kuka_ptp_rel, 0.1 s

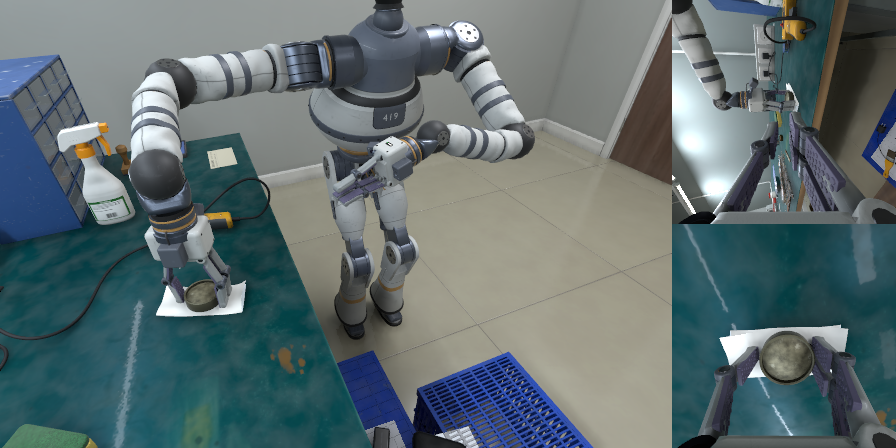R joints 129 73 57 75 -81 -77 19, 407 -525 17, 2 0 -100, 35 94 1, 68. L joints 69 12 106 112 -142 -33 106, 332 -226 109, 18 -95 -24, -4 24 -97, 14. Torso joints 396. Camera 909 -444 480, -76 26 -59, 35 94 -4

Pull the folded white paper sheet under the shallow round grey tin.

R: GRIP(67.7)
